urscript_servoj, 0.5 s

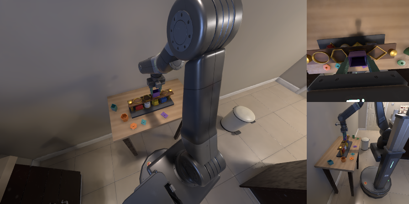R joints -83 34 89 0 56 7, 181 464 983, 0 0 -100, 97 -24 0, 51. Torso joints 485. Base. Head 54 52. Camera -127 63 1519, 35 50 -79, 81 -58 0
servoj([-1.4518, 0.5991, 1.5604, -0.0005, 0.9783, 0.1244])
rq_move(136)
set_torso([0.485])
set_base([0.000, 0.000, 0.0000])
set_head([0.9505, 0.9148])

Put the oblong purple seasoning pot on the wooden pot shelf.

servoj([-1.4523, 0.6155, 1.5671, -0.0012, 0.9540, 0.1255])
rq_move(111)
set_base([0.000, 0.000, 0.0002])
